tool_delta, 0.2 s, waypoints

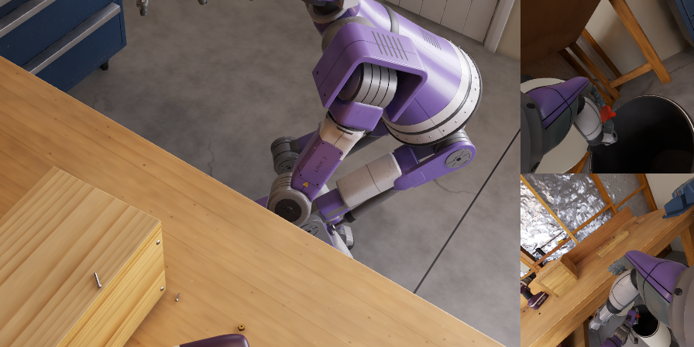R -124 960 1258, 20 37 -91, -98 -1 -22, 96, tips 15 -12 123, 21 106 124, 4 106 125, -13 107 122. L -290 1567 1011, -43 90 -6, 90 43 -4, 15, tips 17 -25 107, 17 -67 108, 6 -44 63, -10 -42 56. Camera 1988, 4 76 65, 100 -5 0

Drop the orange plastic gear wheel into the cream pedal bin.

R500500500 L499498498500500500499t500501500i500499500m500500500r500501500
